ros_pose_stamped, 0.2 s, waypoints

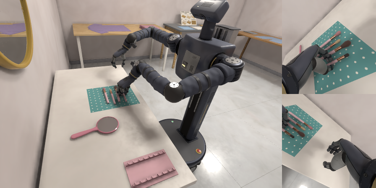R 453 -368 900, 1 5 -100, 100 -4 0, 39, tips 15 20 125, 21 74 125, 4 74 126, -12 75 122, -27 77 109. L 510 -124 817, 0 0 -100, -100 7 0, 12, tips 15 -31 124, 24 -58 126, 7 -59 125, -10 -42 56, -22 -42 51. Base. Camera 799 629 1382, -40 -72 -57, -89 44 8
right_pose: {position: {x: 0.4527, y: -0.3679, z: 0.8998}, orientation: {x: -0.720, y: -0.693, z: -0.019, w: 0.016}}
right_gripper: {position: 0.0394}
right_thumb: {thumb_x: 0.0152, thumb_y: 0.0197, thumb_z: 0.1245}
right_index: {index_x: 0.0209, index_y: 0.0742, index_z: 0.1250}
right_middle: {middle_x: 0.0041, middle_y: 0.0741, middle_z: 0.1257}
right_ring: {ring_x: -0.0124, ring_y: 0.0745, ring_z: 0.1218}
right_little: {little_x: -0.0273, little_y: 0.0768, little_z: 0.1091}
left_pose: {position: {x: 0.5095, y: -0.1236, z: 0.8168}, orientation: {x: -0.680, y: 0.733, z: 0.000, w: 0.000}}
left_gripper: {position: 0.0122}
left_thumb: {thumb_x: 0.0153, thumb_y: -0.0312, thumb_z: 0.1242}
left_index: {index_x: 0.0237, index_y: -0.0575, index_z: 0.1257}
left_middle: {middle_x: 0.0069, middle_y: -0.0593, middle_z: 0.1251}
left_ring: {ring_x: -0.0102, ring_y: -0.0417, ring_z: 0.0561}
left_little: {little_x: -0.0219, little_y: -0.0416, little_z: 0.0509}
base: {forward: 0.0000, left: 0.0000, turn_left: 0.000}

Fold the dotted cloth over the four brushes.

right_pose: {position: {x: 0.4528, y: -0.3678, z: 0.8999}, orientation: {x: -0.720, y: -0.693, z: -0.019, w: 0.016}}
right_gripper: {position: 0.0396}
right_thumb: {thumb_x: 0.0146, thumb_y: 0.0199, thumb_z: 0.1243}
right_index: {index_x: 0.0209, index_y: 0.0741, index_z: 0.1249}
right_ring: {ring_x: -0.0124, ring_y: 0.0742, ring_z: 0.1217}
right_little: {little_x: -0.0272, little_y: 0.0767, little_z: 0.1091}
left_pose: {position: {x: 0.5096, y: -0.1235, z: 0.8168}, orientation: {x: -0.680, y: 0.733, z: 0.000, w: 0.000}}
left_gripper: {position: 0.0136}
left_thumb: {thumb_x: 0.0152, thumb_y: -0.0325, thumb_z: 0.1242}
left_index: {index_x: 0.0237, index_y: -0.0615, index_z: 0.1257}
left_middle: {middle_x: 0.0069, middle_y: -0.0613, middle_z: 0.1251}
left_ring: {ring_x: -0.0102, ring_y: -0.0408, ring_z: 0.0581}
left_little: {little_x: -0.0213, little_y: -0.0411, little_z: 0.0517}
base: {forward: 0.0001, left: 0.0000, turn_left: 0.000}
